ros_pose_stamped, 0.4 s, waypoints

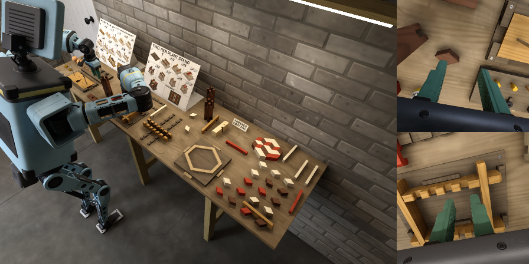R 467 -103 87, 0 0 -100, 0 -100 0, 22. L 463 252 114, 0 0 -100, 0 100 0, 44. Base. Camera -152 -1156 1076, 51 44 -74, 65 -76 0
right_pose: {position: {x: 0.4666, y: -0.1028, z: 0.0871}, orientation: {x: -1.000, y: 0.001, z: 0.002, w: 0.002}}
right_gripper: {position: 0.0220}
left_pose: {position: {x: 0.4628, y: 0.2517, z: 0.1142}, orientation: {x: 0.002, y: 1.000, z: 0.000, w: 0.001}}
left_gripper: {position: 0.0442}
base: {forward: 0.0000, left: 0.0000, turn_left: 0.000}

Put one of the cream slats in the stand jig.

right_pose: {position: {x: 0.5259, y: -0.2214, z: 0.0928}, orientation: {x: -1.000, y: 0.001, z: 0.001, w: 0.001}}
left_pose: {position: {x: 0.4627, y: 0.2515, z: 0.1145}, orientation: {x: 0.002, y: 1.000, z: 0.000, w: 0.001}}
base: {forward: -0.0001, left: 0.0000, turn_left: 0.000}
